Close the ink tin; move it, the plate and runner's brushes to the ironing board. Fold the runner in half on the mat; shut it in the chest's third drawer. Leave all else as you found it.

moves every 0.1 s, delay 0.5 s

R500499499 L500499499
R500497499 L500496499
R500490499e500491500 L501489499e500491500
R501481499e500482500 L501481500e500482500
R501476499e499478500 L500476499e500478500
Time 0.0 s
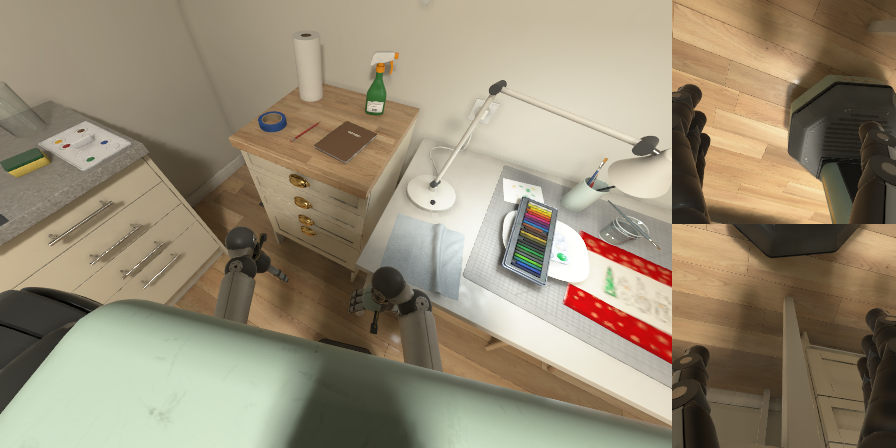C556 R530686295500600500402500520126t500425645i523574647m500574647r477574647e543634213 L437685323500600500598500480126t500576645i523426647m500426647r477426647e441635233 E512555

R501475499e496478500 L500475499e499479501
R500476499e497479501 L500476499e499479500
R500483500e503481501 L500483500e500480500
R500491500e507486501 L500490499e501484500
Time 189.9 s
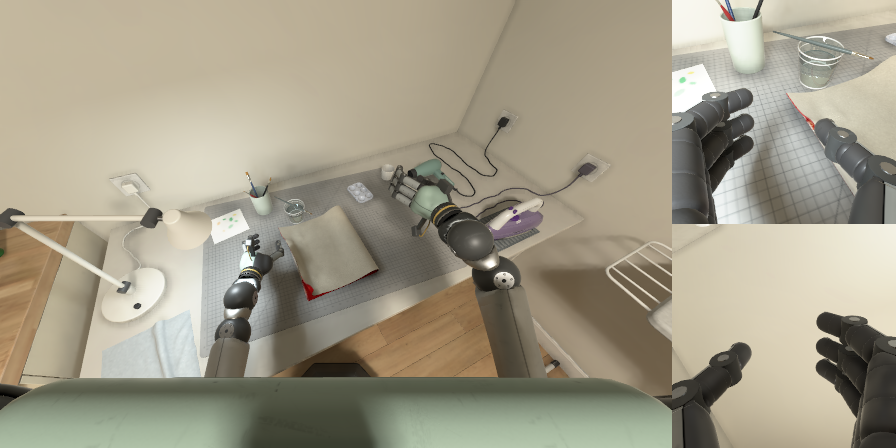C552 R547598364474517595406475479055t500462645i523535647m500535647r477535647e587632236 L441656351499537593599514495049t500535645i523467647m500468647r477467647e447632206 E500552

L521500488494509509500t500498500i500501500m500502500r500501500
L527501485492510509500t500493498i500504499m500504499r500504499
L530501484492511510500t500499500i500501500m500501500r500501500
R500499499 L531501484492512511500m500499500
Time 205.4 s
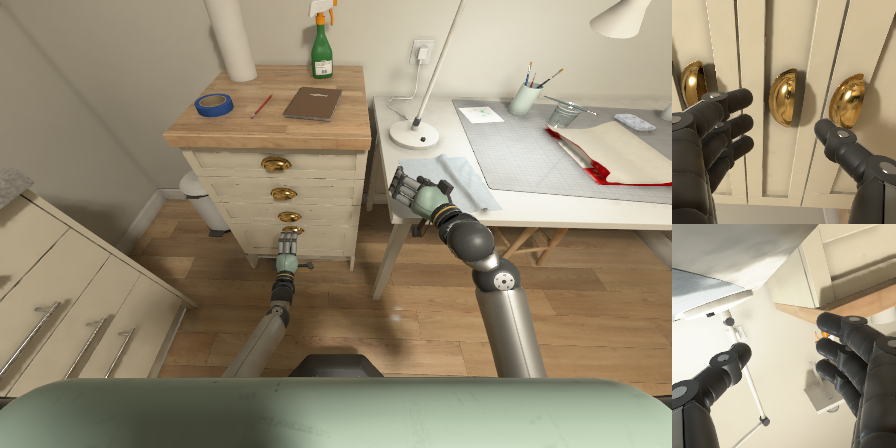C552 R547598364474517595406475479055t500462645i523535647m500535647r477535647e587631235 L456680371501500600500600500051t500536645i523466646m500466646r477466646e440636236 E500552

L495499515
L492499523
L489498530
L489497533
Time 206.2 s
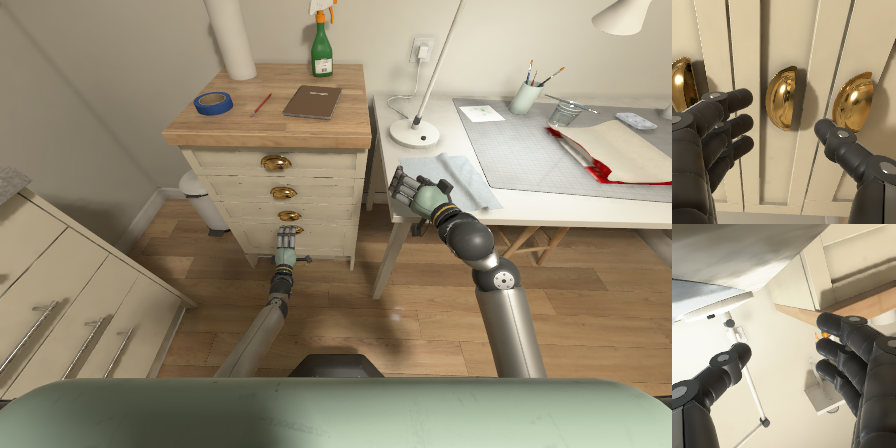C552 R547598364474517595406475479055t500462645i523535647m500535647r477535647e587632236 L453679379501500600500600500051t500536645i523466646m500466646r477466646e440637241 E500552

L500499512
L500499508
R500499499 L500499505
L500499503
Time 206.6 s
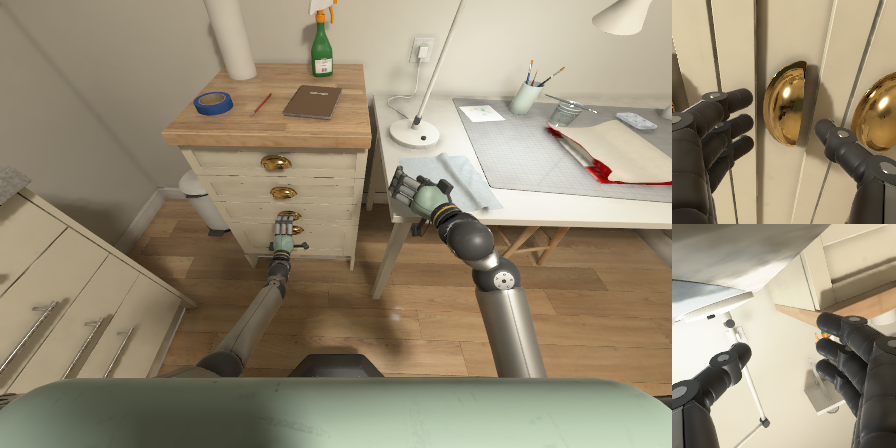C552 R547598364474517595406475479055t500462645i523535647m500535647r477535647e587632236 L450679392501499600500600500051t500536645i523466646m500466646r477466646e440634255 E500552

L500499501
hold
hold
Lt500499500i500502500m500501500r500502500
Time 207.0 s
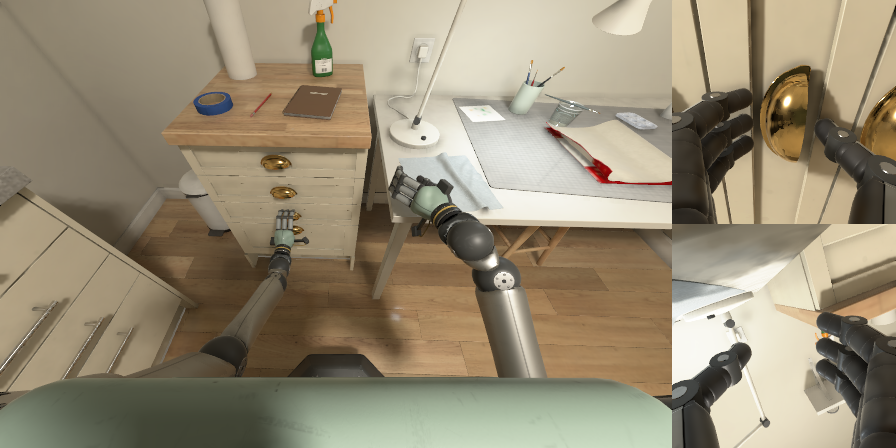C552 R547598364474517595406475479055t500462645i523535647m500535647r477535647e587632236 L449679397501500600500600500051t500536645i523466646m500466646r477466646e441632262 E500552

Lt500495500i500505500m500505500r500505500
hold
Lt500495500i500505500m500505500r500505500
Lt500495500i500505500m500505500r500505500
Lt500495500i500505500m500504500r500505500
Lt500495500i500505500m500504500r500505500
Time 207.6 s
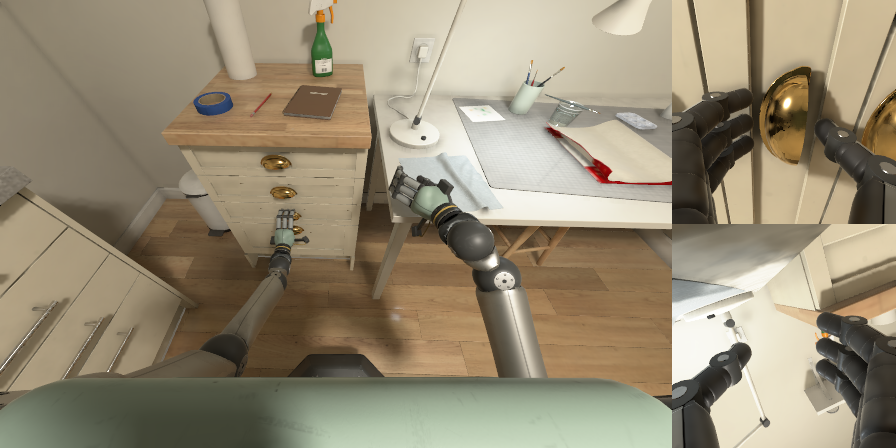C552 R547598364474517595406475479055t500462645i523535647m500535647r477535647e587632236 L450679398501500600500600500051t500535645i523467646m500467646r477467646e441632263 E500552

Lt500495500i500505500m500504500r500505500
Lt500495500i500505500m500504500r500505500
Lt500496500i500505500m500504500r500505500
Lt500496500i500505500m500504500r500505500
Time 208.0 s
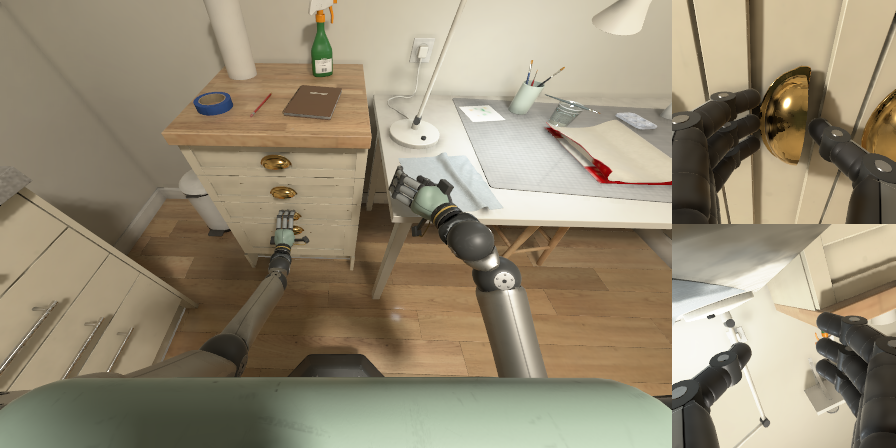C552 R547598364474517595406475479055t500462645i523535647m500535647r477535647e587632236 L449679398501500600500600500039t500530645i523473647m500473646r477473646e441632263 E500552

Lt500496500i500505500m500504500r500505500
Lt500496500i500505500m500504500r500505500
Lt500496500i500505500m500504500r500501500
Lt500496500i500501500m500504500r500499500
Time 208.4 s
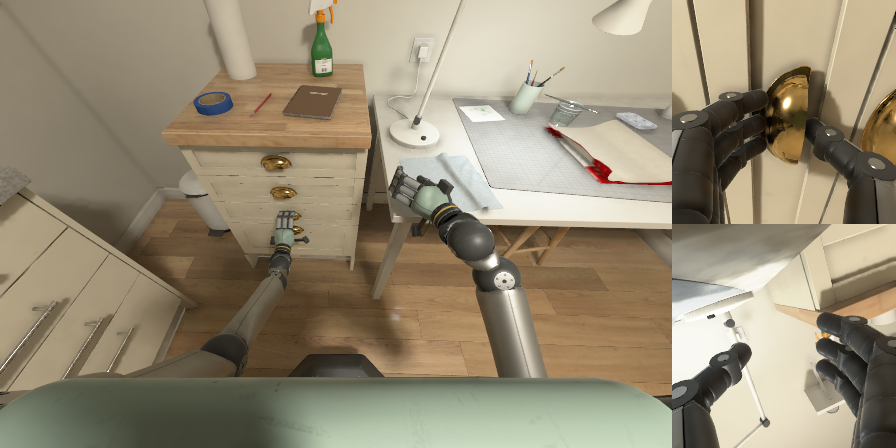C552 R547598364474517595406475479055t500462645i523535647m500535647r477535647e587632236 L449679398501500600500600500029t500524645i523479646m500477646r477479646e441632263 E500552

Lt500501500m500504500
Lt500497499i500503499m500501500r500503499
Lt500488496i500509497m500505498r500508498
Lt500480491i500513495m500510496r500512496
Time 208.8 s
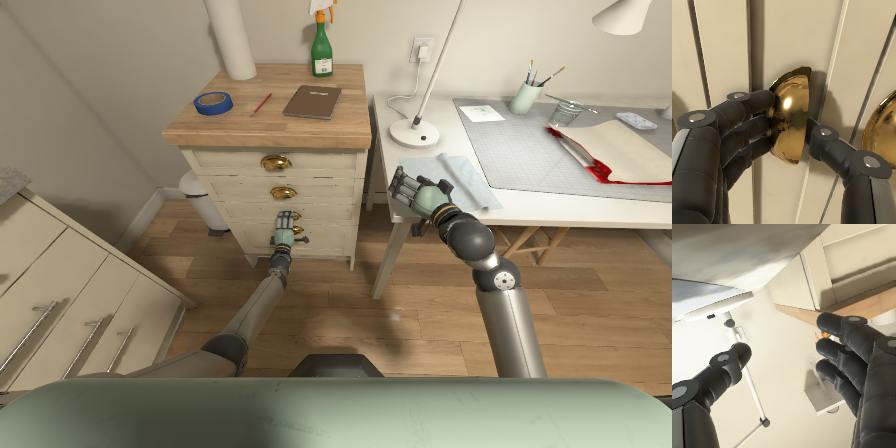C552 R547598364474517595406475479055t500462645i523535647m500535647r477535647e587632236 L449679398501500600500600500019t500520645i523484647m500482646r477483647e441632263 E500552

Lt500478490i500513495m500511496r500512496
Li500513495m500511496r500512496
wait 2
L500500495
L500499491
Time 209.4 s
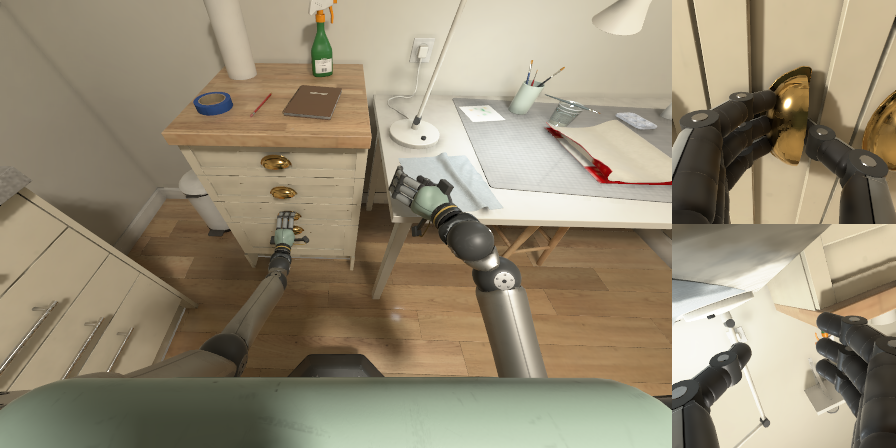C552 R547598364474517595406475479055t500462645i523535647m500535647r477535647e587632235 L449679398501500600500600500014t500517644i523485646m500485646r477485646e441632263 E500552

L500499486
L500500480
L499499468499500501500
L499499457
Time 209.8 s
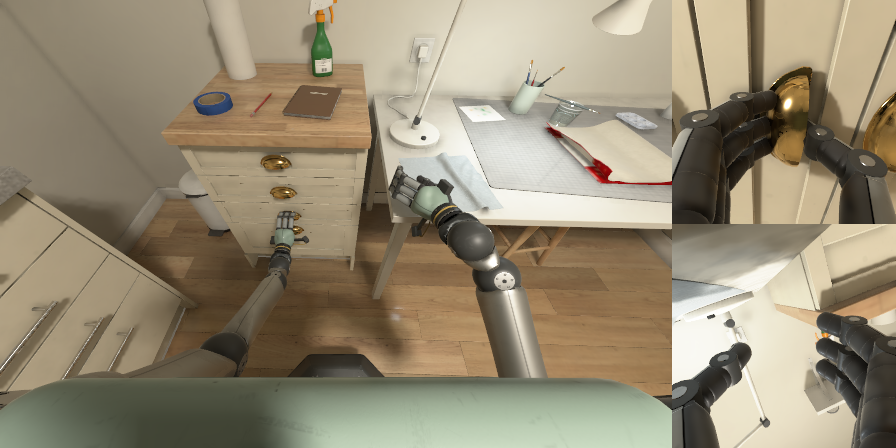C552 R547598364474517595406475479055t500462645i523535647m500535647r477535647e587632235 L449679398501499600500600501012t500516644i523486646m500485646r477486646e441631264 E500552

L499499453
L499499453
L500499454
L500499455
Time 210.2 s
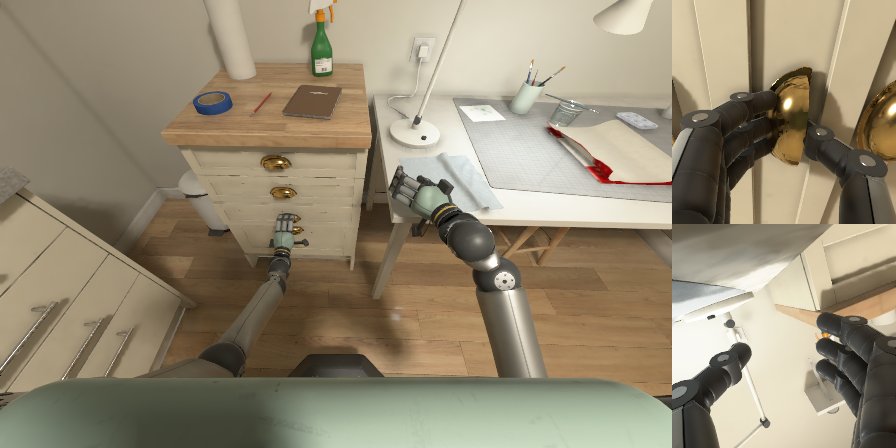C552 R547598363474517595406475479055t500462645i523535647m500535647r477535647e587632235 L449679393501499600500600501013t500516644i523486646m500485646r477486647e440633259 E500552

L500499455
L500499455
L501499454
L501499454
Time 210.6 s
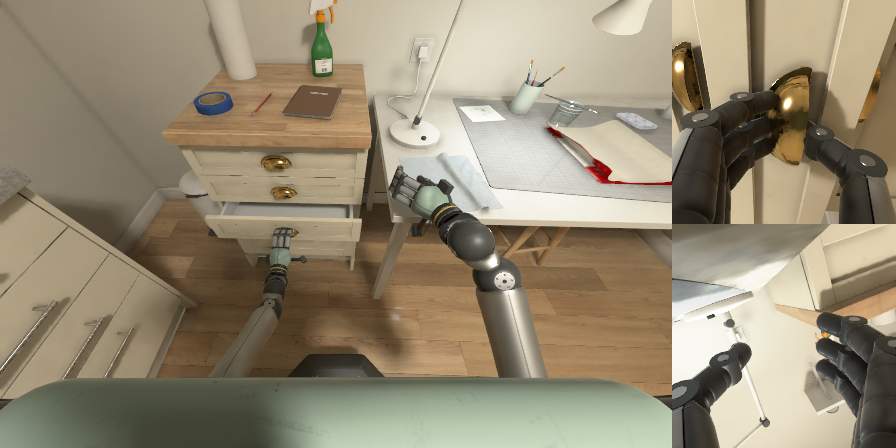C552 R547598364474517595406475479055t500462645i523535647m500535647r477535647e587632235 L449679374501499600500600501012t500516644i523486646m500486646r477486646e437637240 E500552

L501499454
L502499455
L502499455
L502499455
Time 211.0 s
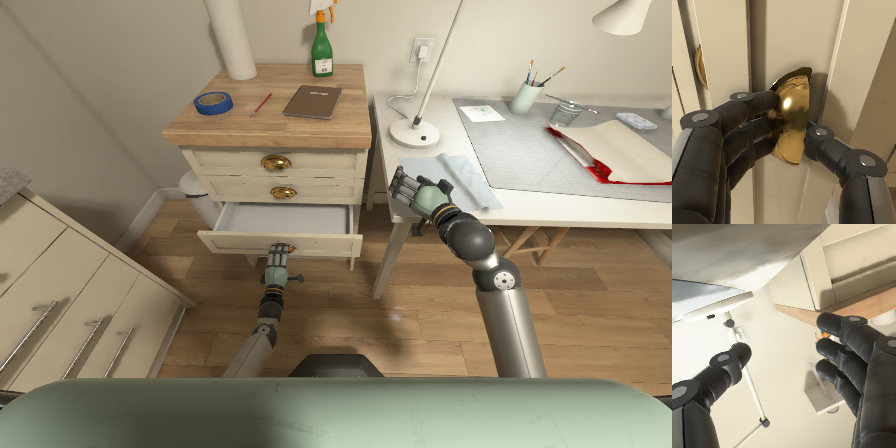C552 R547598364474517595406475479055t500462645i523535647m500535647r477535647e587632236 L449679356501499600500600501012t500516644i523486646m500486646r477486646e435636222 E500552

L502499454
L503499454e494484469
L503499454
L503499454
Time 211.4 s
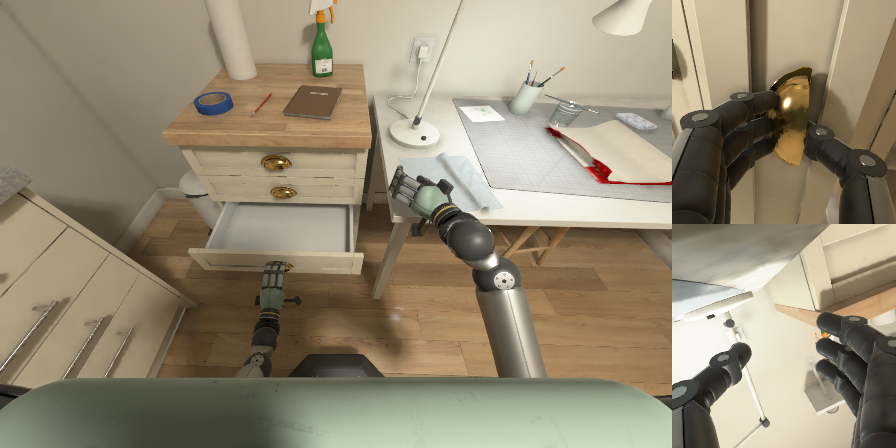C552 R547598364474517595406475479055t500462645i523535647m500535647r477535647e587632236 L449679337501499600500600501012t500516644i523486646m500486646r477486646e433632206 E500552

L503499453
L504499456
L504499463
L504499473
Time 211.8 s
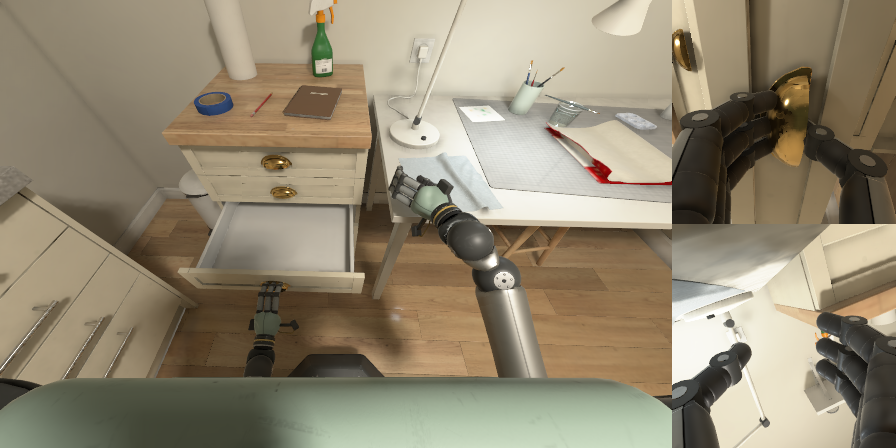C552 R547598364474517595406475479055t500462645i523535647m500535647r477535647e587632236 L448679319500499600500600501012t500516644i523486646m500486646r477486646e431626193 E500552

L505499485
hold
L505499498i500511497m500510496r500511495
hold
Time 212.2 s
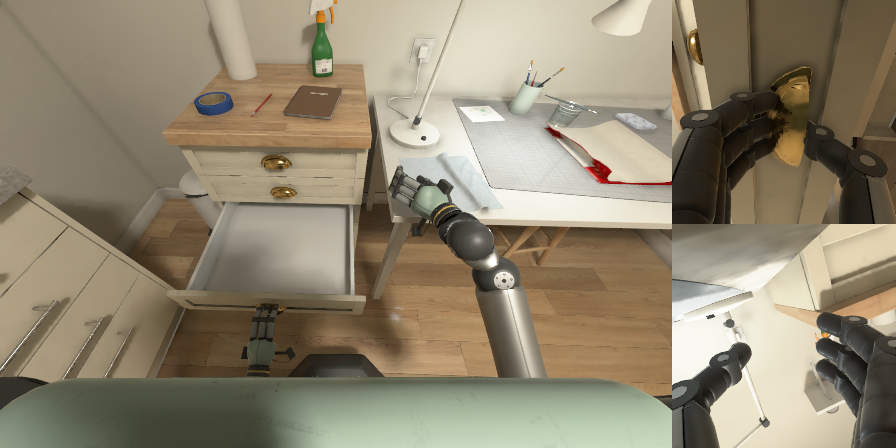C552 R547598364474517595406475479055t500462645i523535647m500535647r477535647e588632236 L448679301500499600500600501012t500516644i523486646m500486646r477486646e430618182 E500552

Lt500485494i500509498m500508497r500508497
Lt500495498i500503499m500503499r500503499
Lt500501500i500499500m500499500r500499500
hold
Li500499500m500499500r500499500
Lt500500499i500499500m500499500r500499500
Lt500502500i500497500m500497500r500497500
